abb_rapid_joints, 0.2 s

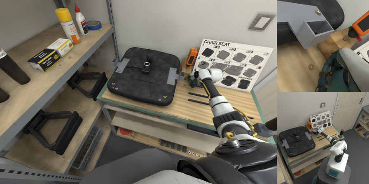R joints 19 45 65 47 -52 -8, 493 -593 37, 2 -1 -100, 98 -19 2, 5, tips 17 32 107, 18 60 109, 6 44 68, -10 42 60, -21 40 54. Torso joints 381. Base. Head -20 50. Camera 72 -32 677, 59 -22 -78, -34 -94 0
MoveAbsJ [19.5,44.8,65.1,46.6,-52.1,-8.1], vmax, fine, tool0;
g_MoveTo 4.8;
Set_thumb [17.5,32.0,106.6];
Set_index [18.2,59.8,108.5];
Set_middle [6.3,43.9,67.5];
Set_ring [-9.7,42.0,59.5];
Set_little [-21.1,40.1,54.4];
Set_torso [380.8];
Set_base [0.0,0.0,0.0];
Set_head [-19.9,50.0];

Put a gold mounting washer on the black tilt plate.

g_MoveTo 1.5;
Set_thumb [17.0,33.2,105.5];
Set_index [18.8,55.3,106.4];
Set_middle [6.3,43.9,67.8];
Set_ring [-9.7,42.0,59.4];
Set_little [-20.7,40.1,54.7];
Set_base [0.0,0.1,0.0];
